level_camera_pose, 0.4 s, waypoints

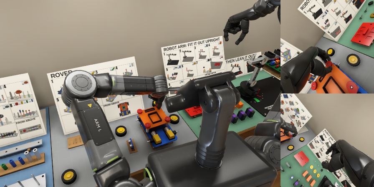R 387 348 768, 0 100 0, -67 0 74, 17, tips 15 24 124, 15 69 126, 6 44 74, -10 40 66, -21 40 59. L 93 656 698, 0 100 -1, -4 -1 -100, 18, tips 16 -31 124, 24 -63 125, 6 -63 125, -10 -43 56, -22 -42 51. Base. Camera 758, 0 64 77, 100 0 0
R597587442500600500433500574017t500500500i500500500m500500500r500500500l500500500 L523664424500600499496499400018t500500500i500500500m500500500r500500500l500500500 B500500500

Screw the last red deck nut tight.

R597587442500600500433500574018t500500501i500499500l500500501 L523664425500600500438500422003t499489497i499505498m500504499
